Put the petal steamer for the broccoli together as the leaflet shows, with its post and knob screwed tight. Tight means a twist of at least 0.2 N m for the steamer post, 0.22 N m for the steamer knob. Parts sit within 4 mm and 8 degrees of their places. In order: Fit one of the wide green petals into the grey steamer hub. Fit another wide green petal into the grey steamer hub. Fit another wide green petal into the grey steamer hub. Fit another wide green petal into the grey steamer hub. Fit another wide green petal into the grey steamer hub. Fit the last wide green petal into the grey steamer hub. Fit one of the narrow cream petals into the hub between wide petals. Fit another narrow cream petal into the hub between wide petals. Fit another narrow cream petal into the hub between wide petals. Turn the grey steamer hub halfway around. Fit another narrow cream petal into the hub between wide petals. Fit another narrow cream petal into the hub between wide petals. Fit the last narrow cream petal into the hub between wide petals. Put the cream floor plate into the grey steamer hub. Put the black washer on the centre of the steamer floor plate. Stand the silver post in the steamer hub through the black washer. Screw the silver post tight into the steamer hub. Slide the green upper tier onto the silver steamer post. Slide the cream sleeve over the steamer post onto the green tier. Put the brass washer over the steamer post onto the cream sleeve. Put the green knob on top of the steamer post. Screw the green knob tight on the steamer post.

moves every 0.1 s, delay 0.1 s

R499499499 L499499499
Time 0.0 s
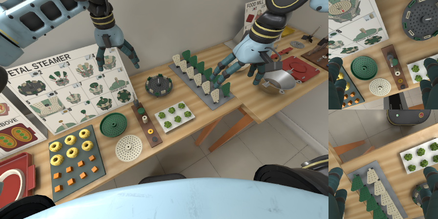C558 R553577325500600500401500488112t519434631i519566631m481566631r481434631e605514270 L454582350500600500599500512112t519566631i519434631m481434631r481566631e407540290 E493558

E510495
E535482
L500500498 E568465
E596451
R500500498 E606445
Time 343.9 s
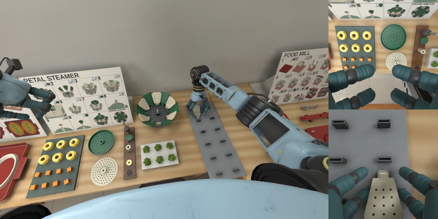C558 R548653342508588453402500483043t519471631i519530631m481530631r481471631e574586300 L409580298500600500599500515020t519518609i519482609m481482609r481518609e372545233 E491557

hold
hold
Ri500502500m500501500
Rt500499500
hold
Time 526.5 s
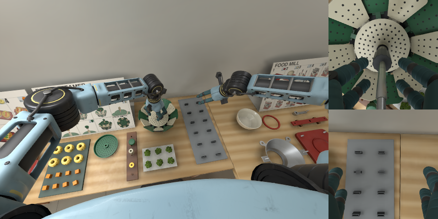C557 R560638354492591542598500519112t518434631i519565631m481565632r481435631e614555283 L488652337500600499586500449041t519529631i519471631m481472631r481528631e429573293 E491557

L507499498500447500500
L508500498500448500500
L508500499500448500500
L508500499500448500500
L508499501500447500500
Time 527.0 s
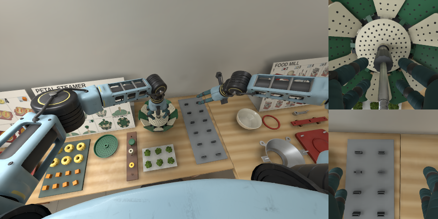C557 R560638354492591542598500519112t518434631i519565631m481565632r481435631e614555283 L491652337500600499598500521041t519529631i519471631m481472631r481528631e432575293 E491557

L507499502500447500500
L506500504500447500500
L505500505500448500500
L504500506500448500500
L503499506500448501500
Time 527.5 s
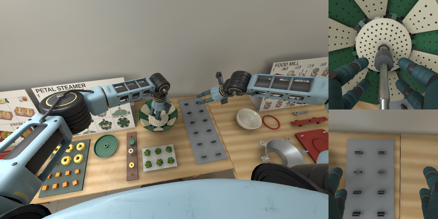C557 R560638354492591542598500519112t518434631i519565631m481565632r481435631e614555283 L494652339501600499551501586041t519529631i519471631m481472631r481528631e436576293 E491557

L503499507500447501500
L501499507500447500500
L500499508500447500500
L498499507500448500500
L497498507500448500500
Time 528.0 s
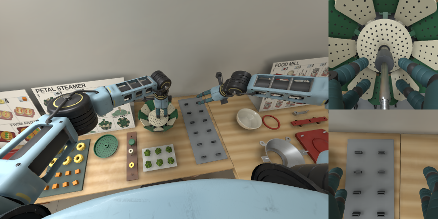C557 R560638354492591542598500519112t518434631i519565631m481565632r481435631e614555283 L495652343501600499479501598041t519529631i519471631m481472631r481528631e440577292 E491557

L495498506500448500500
L494498506500448501500
L493498505500448501500
L492498504500447501500
L491499503500447500500
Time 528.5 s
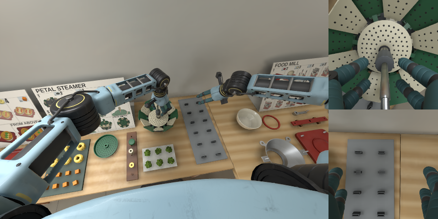C557 R560638354492591542598500519112t518434631i519565631m481565632r481435631e614555283 L493652345500600499424501564041t519529631i519471631m481472631r481528631e441578292 E491557

L491500501500447500500
L491500500500448500500
L490500499500449500500
L491500498500456500500
L493499498500465500500
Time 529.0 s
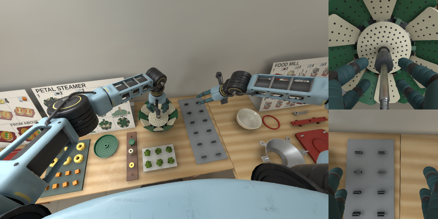C557 R560638354492591542598500519112t518434631i519565631m481565632r481435631e614555283 L490652346501600499400501490041t519529631i519471631m481472631r481528631e438579292 E491557

L496499498500478500500
hold
hold
hold
hold
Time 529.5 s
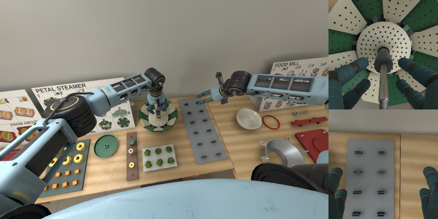C557 R560638354492591542598500519112t518434631i519565631m481565632r481435631e614555283 L489652346501600499404500471041t519529631i519471631m481472631r481528631e437579292 E491557

Lt500495500i500506500m500506500r500494500
Lt500489500i500512500m500512500r500488500
Lt500489500m500512500r500488500
Lt500491500i500507500m500505500r500495500
Lt500499500i500505500m500504500r500496500
Lt500492497i500513495m500512495r500488495
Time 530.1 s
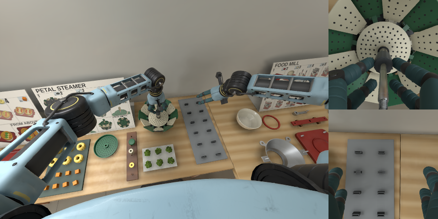C557 R560638354492591542598500519112t518434631i519565631m481565632r481435631e614555283 L489652346501600499404500471022t519519631i519480631m481483631r481517631e437579292 E491557

Lt500483492i500527487m500526487r500475487
Lt500476488i500536478m500534479r500467479
Li500535479m500525483r500475484
Lt500476489i500536479m500523485
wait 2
L499499499500504500500
